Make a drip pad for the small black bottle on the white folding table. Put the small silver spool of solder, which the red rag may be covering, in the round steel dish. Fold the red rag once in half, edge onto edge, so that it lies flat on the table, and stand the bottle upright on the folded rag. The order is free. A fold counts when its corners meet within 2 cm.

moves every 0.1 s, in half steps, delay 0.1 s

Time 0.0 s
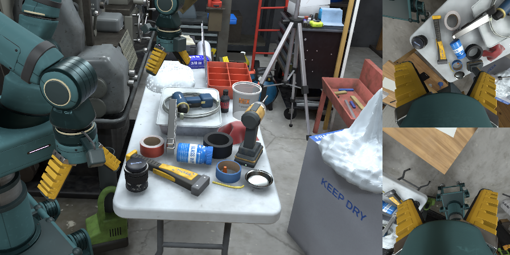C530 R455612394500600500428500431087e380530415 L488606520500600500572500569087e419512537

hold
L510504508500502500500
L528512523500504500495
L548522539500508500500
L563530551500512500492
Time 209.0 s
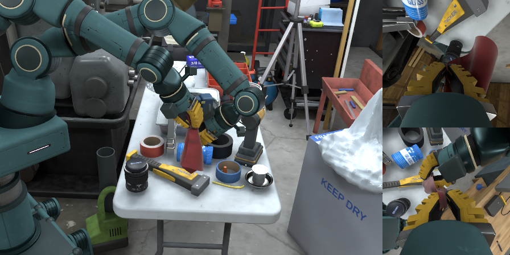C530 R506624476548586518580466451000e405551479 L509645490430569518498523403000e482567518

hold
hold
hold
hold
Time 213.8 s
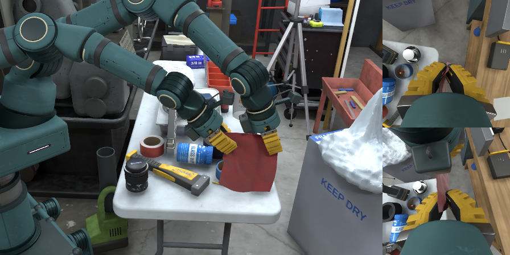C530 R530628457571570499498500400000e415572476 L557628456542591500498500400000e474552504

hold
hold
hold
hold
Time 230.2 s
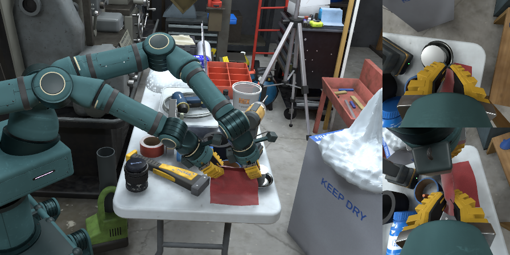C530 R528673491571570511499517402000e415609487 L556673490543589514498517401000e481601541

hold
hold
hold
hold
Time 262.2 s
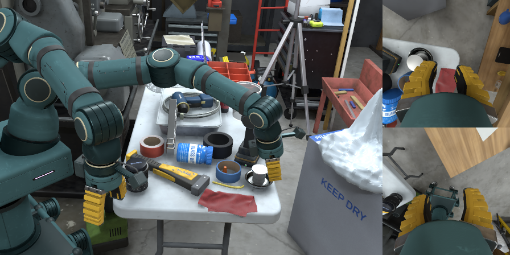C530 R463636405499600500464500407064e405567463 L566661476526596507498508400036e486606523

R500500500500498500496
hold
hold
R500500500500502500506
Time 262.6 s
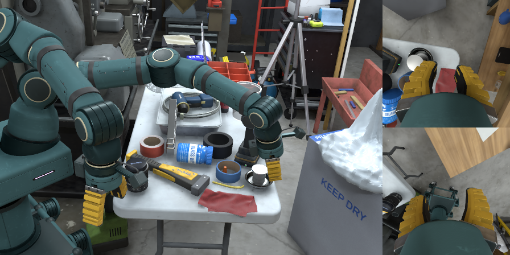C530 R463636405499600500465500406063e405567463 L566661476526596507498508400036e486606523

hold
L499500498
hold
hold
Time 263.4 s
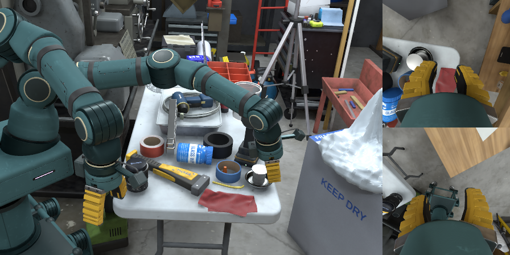C530 R463636405499600500464500407062e405567463 L564663474526596513497515401036e486607520

L478526467533506501500
L476528463537506504496
L473530462537506504496
L473532462538506501500
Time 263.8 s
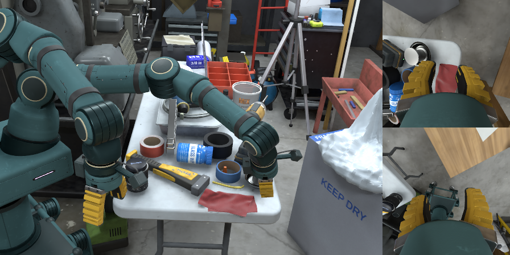C530 R463636405499600500464500407062e405567463 L559669466525590537492540409041e486609505

L474532464538506501500
L473534467539506503500
L474538471539506503500e483548429
L470546473536506502500e481554432
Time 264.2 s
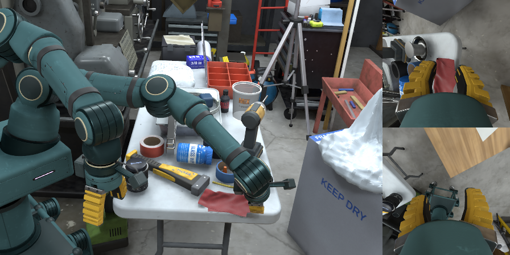C530 R463636405499600500464500407062e405567463 L553676459526576559487564424038e483618489

L467556475536506502500e478562432
L469558479536506502500
L470558485533506501500
L476546491526504501500
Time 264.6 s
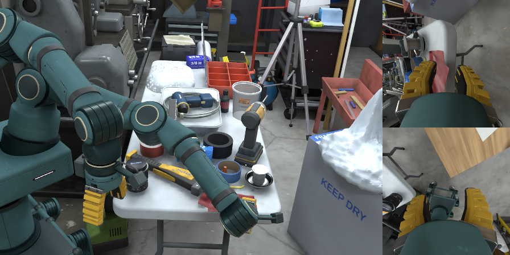C530 R463636405499600500464500407062e405567463 L546689455528558576483581444038e477631475

L484530493517502501500
L492514495507502500500
hold
hold
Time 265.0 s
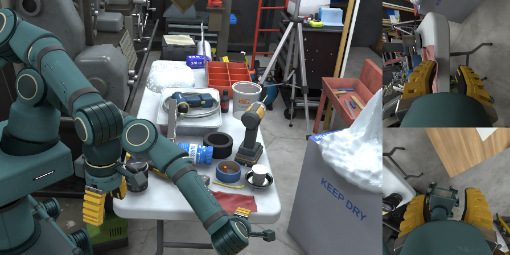C530 R463636405499600500464500407062e405567463 L544693454529552580482585451038e474637470

L504500514497496502494
L506502529490492503490
L509504534490492503500
L507506528494496501500
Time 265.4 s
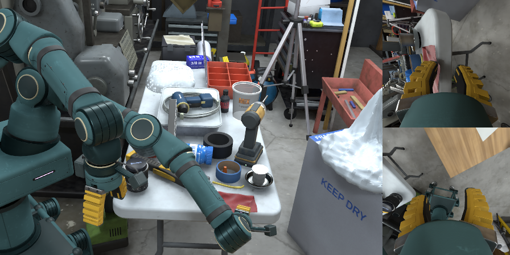C530 R463636405499600500464500407062e405567463 L545694459525556579483583446030e477635475

L504510519496498500500
L503512510498498501500
L502512499
L499512491
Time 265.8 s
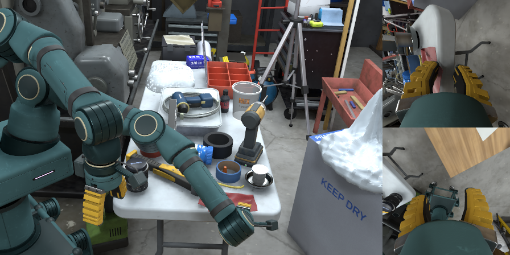C530 R462635405499600500464500407062e405567463 L546695461524557578484582445032e477635476

L498512489498502501507
L498512489498502501490
L499508494
L500504500
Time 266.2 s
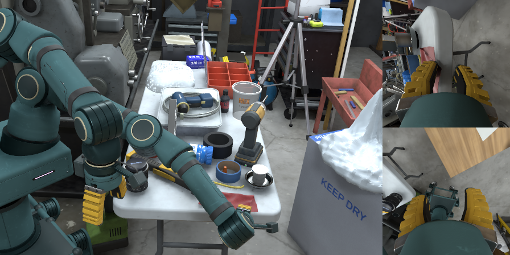C530 R462636405499600500464500407062e405567463 L546695460524557578483582445033e476636475

L503500505
L502500503498500501471
L502500503
L499504503
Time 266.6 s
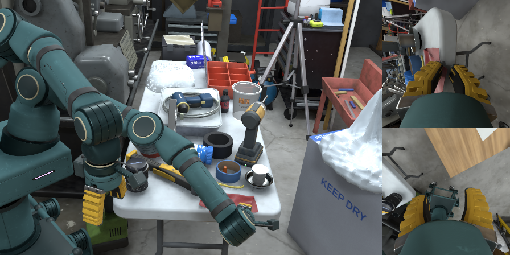C530 R462635405500600500464500407062e405567463 L547692461524557579484582445000e478634476

hold
L498512501
hold
hold
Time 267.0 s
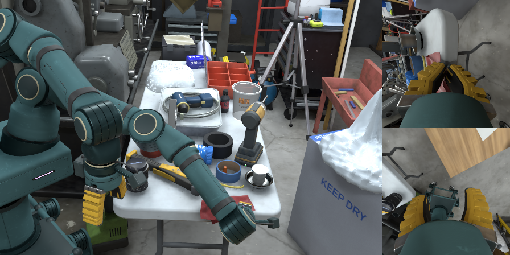C530 R462635405499600500464500407062e405567463 L546692461524557578483582445000e478633477

hold
hold
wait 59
R503502501500500500507
R511512507507500496500
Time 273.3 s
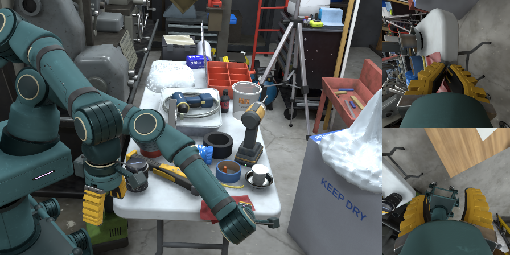C530 R462635405499600500464500407062e405567463 L547692461524557578483582445000e478633477

R521524516514502492504
R530536524521506488500
R537546531526506485505
R538550533529506485500
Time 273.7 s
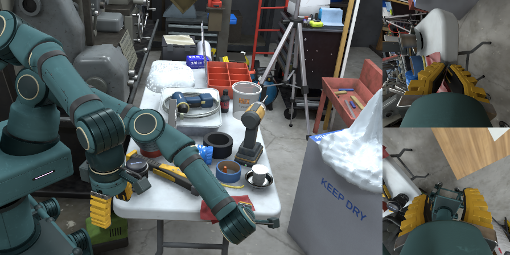C530 R467641410507599512462514408055e406569459 L547692461524557578483582445000e478633477

R542552536530508484505
R542550536531508482500
R542552536531508482505
R541552534532508483500
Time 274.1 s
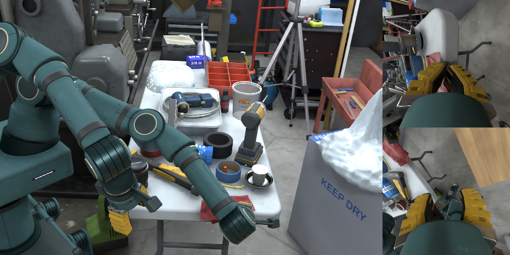C530 R476653418520592533461538416048e410574451 L547692461524557578483582445000e478633477

R541550534530508484505
R542552536531508482500
R542550536531508482506
R540548537529506483500
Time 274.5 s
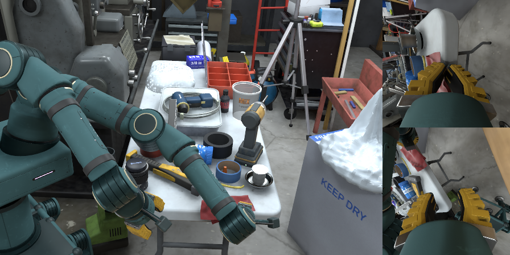C530 R485664425533579552462561430042e413582443 L547692461524557578483582445000e478633477

R541550538528506484500
R543552542525506487500
R544554546520506491507
R546554550517506490500
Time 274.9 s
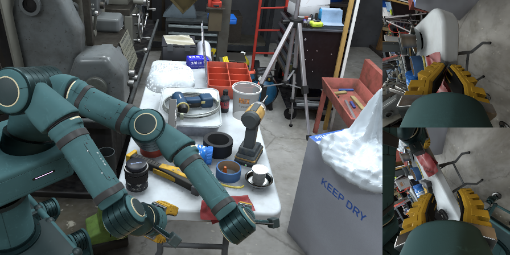C530 R494675434543564564467577445040e417594438 L547692461524557578483582445000e478633477

R545552548517504490500
R543550549517504490500
R542548547517506490500
R535540540514504492500
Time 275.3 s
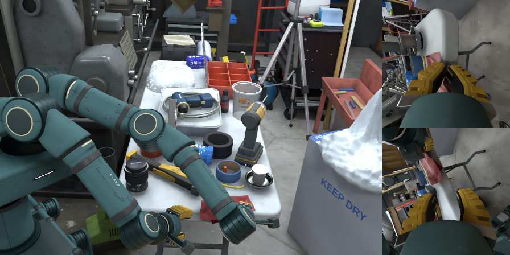C530 R504685445549552570471586457040e420609437 L547692461524557578483582445000e478633477

R523530528510502494500
R511516514
R505506504
hold
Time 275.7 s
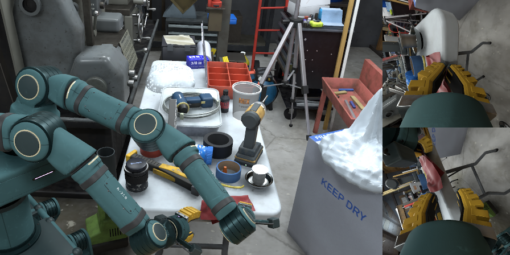C530 R508691450552546572474589463040e421615437 L547692461524557578483582445000e478633477

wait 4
R502502499
hold
hold
hold
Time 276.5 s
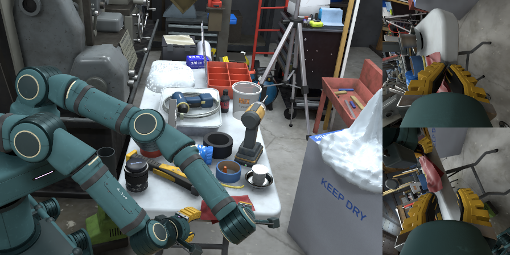C530 R508690450552546572474589463040e421616437 L547692461524557578483582445000e478633477

hold
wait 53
R515504514
R528506528500496500500
R534506534
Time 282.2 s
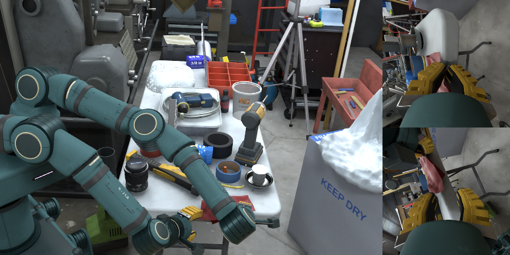C530 R511691453551546573474589462040e421619438 L547692461524557578483582445000e478633477

R532504530500496500500
R526504529
R520506526
R518504522
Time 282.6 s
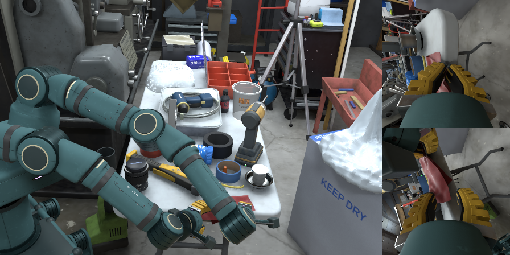C530 R517692459549546574475589462040e421628440 L547692461524557578483582445000e478633477

R513506518500500500490
R507502508
R501500497
R499498494
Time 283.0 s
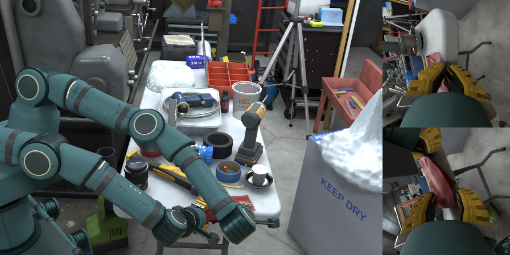C530 R518692461549546574475589462034e421631441 L547692461524557578483582445000e478633477

R497502495500500500466
R497502495
R498500497
hold
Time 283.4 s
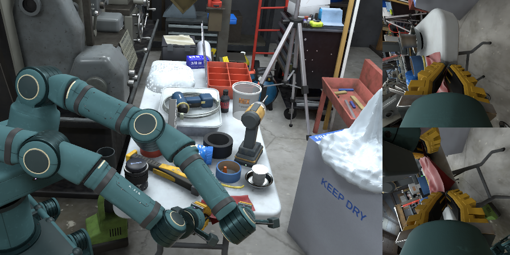C530 R518692460549546574475589462000e421629441 L547692461524557578483582445000e478633477

hold
hold
hold
hold
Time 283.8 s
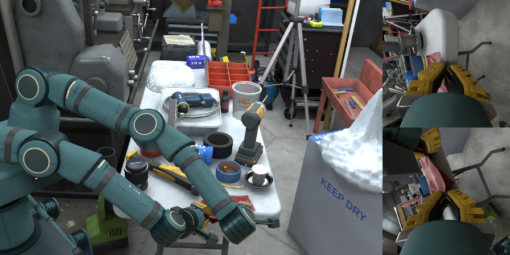C530 R518692460549546574475589462000e421629441 L547692461524557578483582445000e478633477

hold
hold
hold
hold
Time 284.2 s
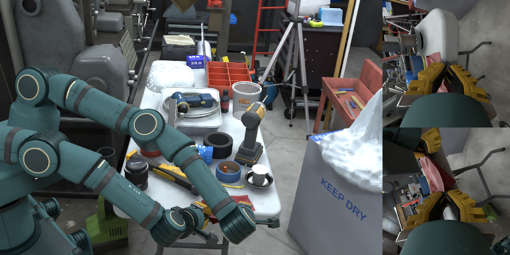C530 R518692460549546574475589462000e421629441 L547692461524557578483582445000e478633477

hold
hold
R502502499
hold
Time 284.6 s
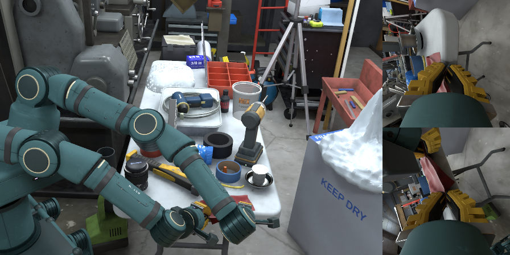C530 R518692460549546574475589462000e421629441 L547692461524557578483582445000e478633477

hold
hold
hold
hold
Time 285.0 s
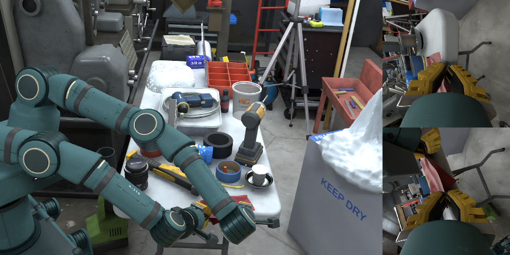C530 R518692460549546574475589462000e421629441 L547692461524557578483582445000e478633477

hold
hold
hold
hold
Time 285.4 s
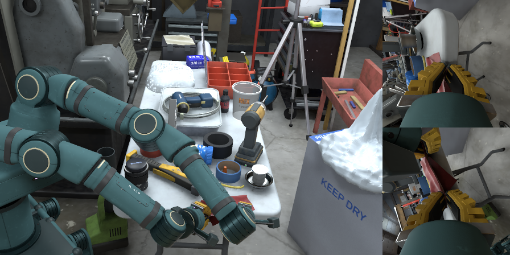C530 R518692460549546574475589462000e421629441 L547692461524557578483582445000e478633477

hold
hold
hold
hold
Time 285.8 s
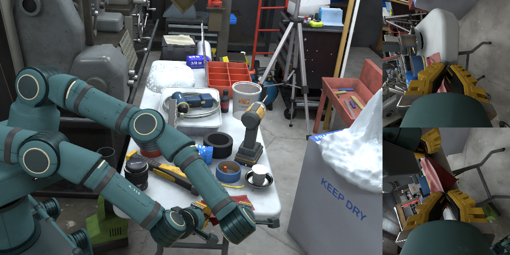C530 R518692460549546574475589462000e421629441 L547692461524557578483582445000e478633477

hold
hold
hold
hold
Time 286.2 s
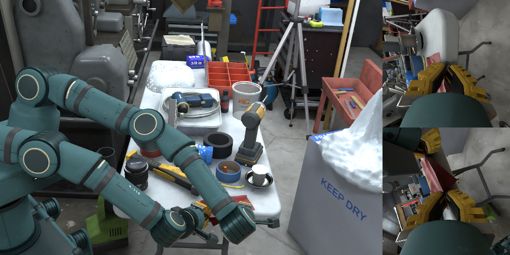C530 R518692460549546574475589462000e421629441 L547692461524557578483582445000e478633477

hold
hold
hold
hold
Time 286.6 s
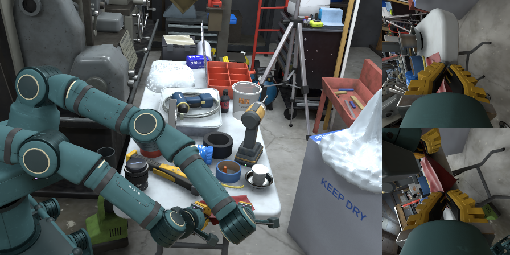C530 R518692460549546574475589462000e421629441 L547692461524557578483582445000e478633477

hold
hold
hold
hold
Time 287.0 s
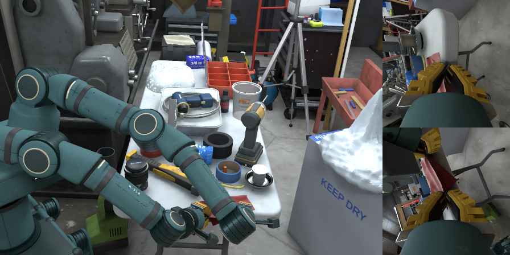C530 R518692460549546574475589462000e421629441 L547692461524557578483582445000e478633477

hold
hold
hold
hold
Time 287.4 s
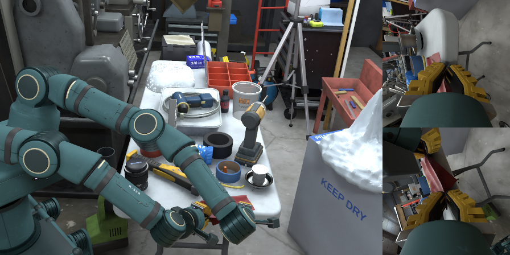C530 R518692460549546574475589462000e421629441 L547692461524557578483582445000e478633477

hold
hold
hold
hold
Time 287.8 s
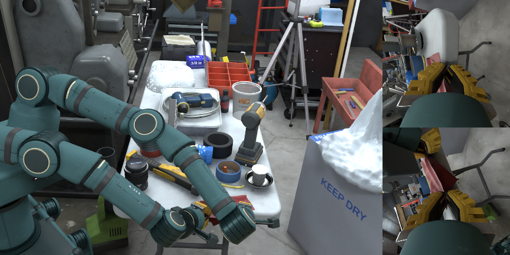C530 R518692460549546574475589462000e421629441 L547692461524557578483582445000e478633477

hold
hold
hold
hold
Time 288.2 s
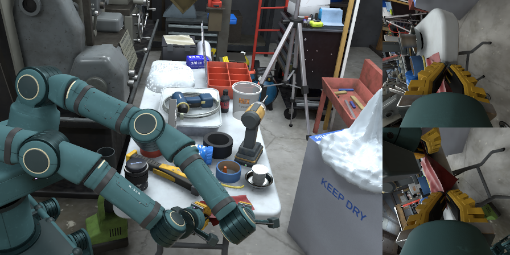C530 R518692460549546574475589462000e421629441 L547692461524557578483582445000e478633477

hold
hold
hold
hold
hold
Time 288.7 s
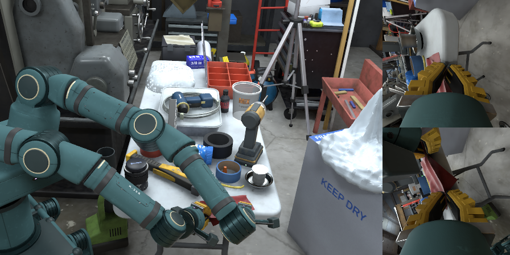C530 R518692460549546574475589462000e421629441 L546692461524557578483582445000e478633477

hold
hold
hold
hold
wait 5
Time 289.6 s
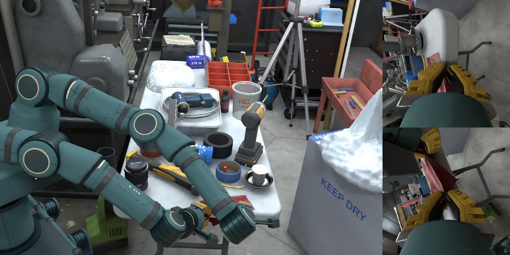C530 R518692460549546574475589462000e421629441 L546692461524557578483582445000e478633477

hold
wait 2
R500492500 L499498498
R500480500 L499482498
R500468500 L500464500
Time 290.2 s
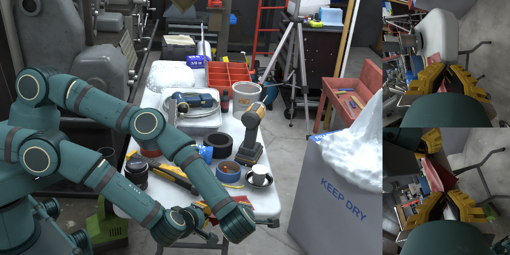C530 R518690460549546574475589462000e422627441 L546690461524558578483582445000e479631478

R499462503497500499500 L501456502497500499500e513470522
R505460504486498496500 L503458505487498498500e520462537
R509462507471496494500 L508462509476494498500
R508462509464496494500 L509460511469494499500
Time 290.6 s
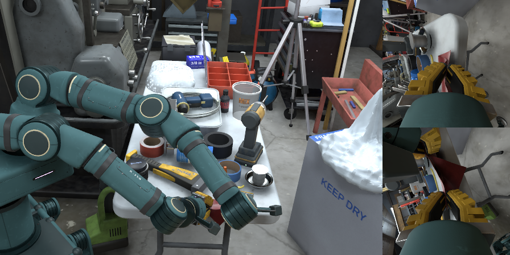C530 R519681461550552569478585452000e422616445 L547681462523565573485576437000e482622486

R506462510464496494500 L507462508469496499500
R508462509464496491500 L509462507471496498500
R511462510463494492500 L510462508471494498500
R510462508464496494500 L510462508471494498500
